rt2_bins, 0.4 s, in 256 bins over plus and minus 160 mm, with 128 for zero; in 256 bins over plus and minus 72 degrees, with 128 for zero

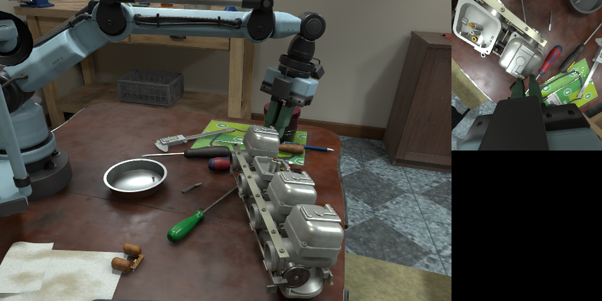R 455 -243 122, -24 6 -97, -39 91 15, 13. Camera 26 -741 424, 47 74 -48, 85 -52 3

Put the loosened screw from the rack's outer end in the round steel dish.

0 128 128 128 127 129 128 235
